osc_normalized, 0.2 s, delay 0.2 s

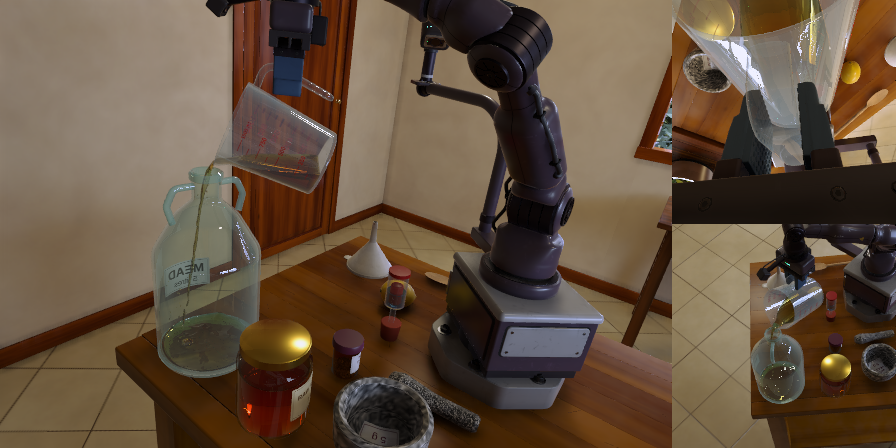R 405 -30 458, 1 -1 -100, -2 -100 1, 22. Camera 407 630 532, -13 -91 -39, -99 10 9

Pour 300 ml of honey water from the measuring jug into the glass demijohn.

[0.004, -0.012, 0.008, 0.002, 0.006, 0.021, 1.00]
